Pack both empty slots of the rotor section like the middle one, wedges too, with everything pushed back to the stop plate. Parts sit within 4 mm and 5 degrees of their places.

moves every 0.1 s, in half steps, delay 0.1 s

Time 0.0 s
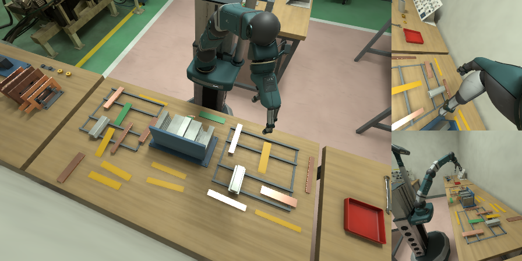C561 R556624330500600500518500402096t515488623i521606624m504606625e532614434

hold
Rm500498500
Ri498500500m500481499
Ri496500500m500456485
Ri495500500m501444462
Rm502458456
Ri498500500m502481468
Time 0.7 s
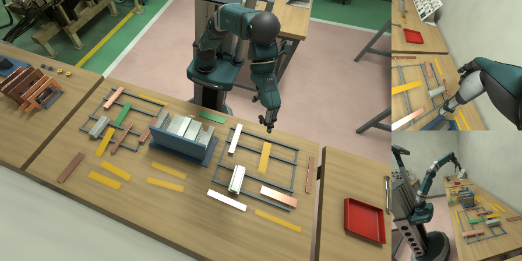C561 R556624330500600500518500402076t515488623i517605624m505553601e532614434

hold
Rm501498493
Rm500500495
R500498500
R500490500e500490500
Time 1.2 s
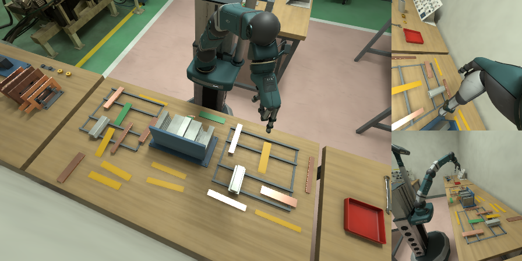C561 R556624330500600500518500402072t515488623i516605624m506543575e532614434

R500480500e500480500
R498470501e499468503
R498462501e501462502
R500454500e499458498
R500446500e502460493
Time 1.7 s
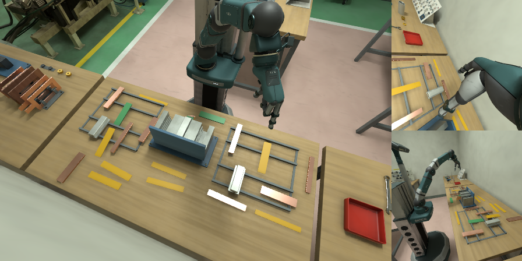C561 R556617330500600500518500402072t515488623i516605624m506544574e532608434

R500446500e501462491
R500452500e501460496
R500458500e500458500
R500458500e500456500
R500456500e500456500
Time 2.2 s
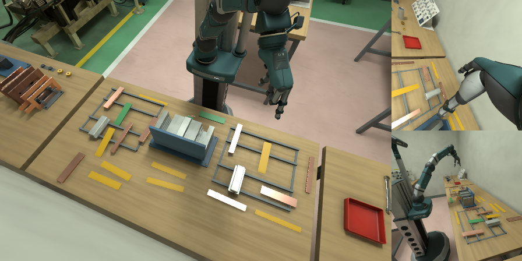C561 R556604330500600500518500402072t515488623i516605624m506544574e532598433

R500458500e500456500
R500456500e500458500
R500458500e500456500
R500456500e500456500
R498456501e501454502
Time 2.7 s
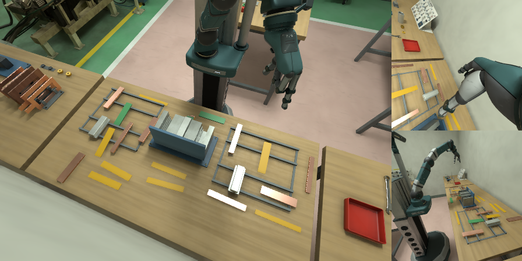C561 R556593330500600500518500402072t515488623i516605624m506544574e532587433

R498454501e500456500
R500456500e501454502
R500456500e501454502
R500456500e500454500
R500456500e500456500
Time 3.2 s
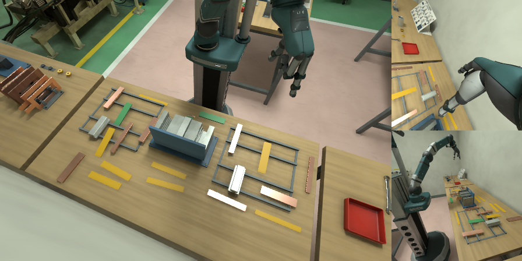C561 R556581330500600500518500402072t515488623i516605624m506544574e532575433

R500456500e500456500
R500456500e500456500
R498454501e500456500
R498456501e500456500
R500458500e501456502
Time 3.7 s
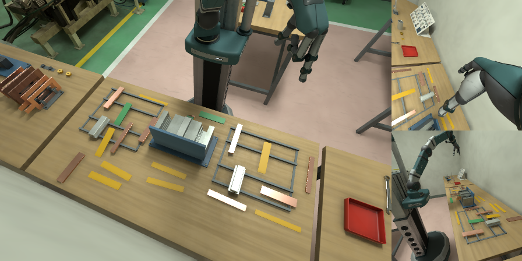C561 R556570330500600500518500402072t515488623i516605624m506544574e532564433

R500456500e500456500
R500458500e499454503
R500464500e499450509
R500476500e497456511
R500484500e498474507
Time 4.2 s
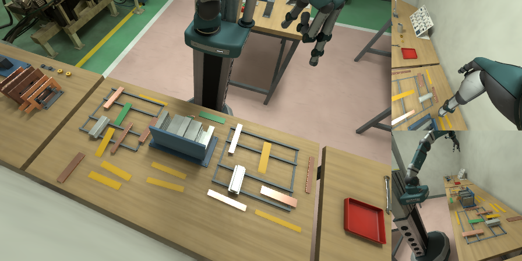C561 R556560330500600500518500402072t515488623i516605624m506544574e532552434

hold
hold
R513520500499500498500t500502501i499498501
R529542499t500512501i499489501
R546564498499498496500i500488501
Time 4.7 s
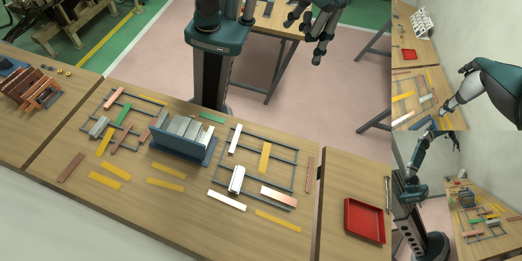C561 R557562330501600500519500402070t515489623i515604624m506544574e532548435

R558578496498498494500t500512501i500488499
R562588496500498494500t500508499i500488490
R563586498499498492500t500504498i501486483
R563586498497498492500t500506493i501489484
R563588500497498492500t500510486i501491491
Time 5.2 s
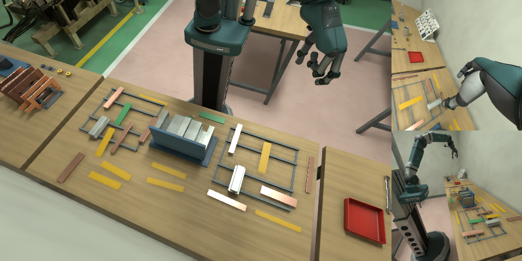C561 R572582329506600500520498402042t515504624i516579613m506544574e534545440

R564590502500498494500t501510484i501491498
R565588504500498494500t501510488i501495500
R565586506500498494500t501510494i501496500
R566586508499498492500t499501500
R566588508499498492500t499501499i500495499m500500498
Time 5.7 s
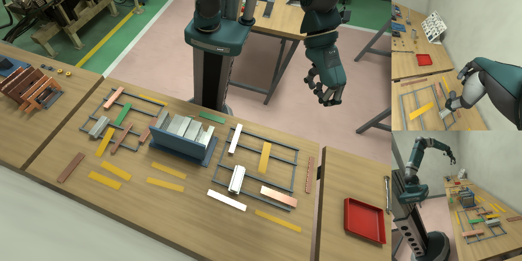C561 R588605329512599500522497403022t517520607i517570608m506544574e539547439

R564588508500498494500t500503499i499500500m500499500
R564588510500498494500i500501500m500500501
R565586512500498494500t501504499m500500501
R566584514499498492500t500501499i500499499
R564586515500498494500t501501500i499500500
